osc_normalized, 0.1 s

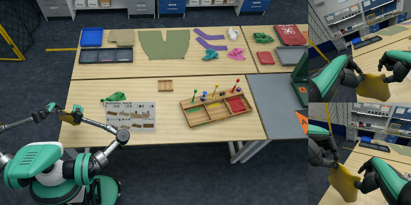R 504 -27 290, 14 49 -86, 99 -8 12, 14, tips 15 27 124, 15 68 126, 7 44 70, -10 40 63, -22 39 57. L 505 51 333, 21 -33 -92, -98 -7 -20, 0, tips 15 -37 124, 17 -50 124, 7 -45 63, -10 -43 56, -22 -42 51. Base. Camera -340 -610 1725, 53 -3 -84, -5 -100 0

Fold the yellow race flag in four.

[0.000, 0.000, 0.000, 0.000, 0.000, 0.000, 0.52, 0.000, 0.008, 0.002, -0.001, -0.010, 0.003, 0.000, 0.000, 0.000, 0.000, 0.000, 0.000, -0.003, 0.001, 0.013, 0.000, 0.000, 0.000, 0.000, 0.000, 0.000, 1.00, 0.000, 0.000, 0.000, 0.000, 0.000, 0.000, 0.000, 0.000, 0.000, 0.000, 0.000, 0.000, 0.000, 0.000, 0.000, 0.000, 0.000, 0.000]
